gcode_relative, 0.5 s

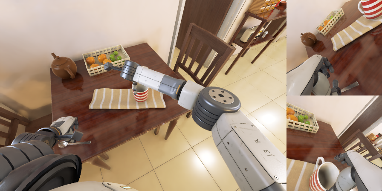R 505 181 137, 8 1 -100, 100 1 8, 96, tips 15 -13 123, 21 104 125, 4 106 125, -13 105 122, -27 100 104. L 195 362 70, -1 0 -100, -88 -47 1, 11, tips 17 -28 106, 18 -65 108, 6 -44 74, -10 -40 66, -21 -39 60. Camera 110 24 597, 57 20 -80, 33 -95 0

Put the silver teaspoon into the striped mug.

T1 G91 G1 X-11.8 Y-94.2 Z30.1
T1 M100 (index) 0.2 -1.2 0.6
T2 G91 G1 X0.0 Y0.0 Z0.0 A0.0 B0.0 C0.0 S10.8
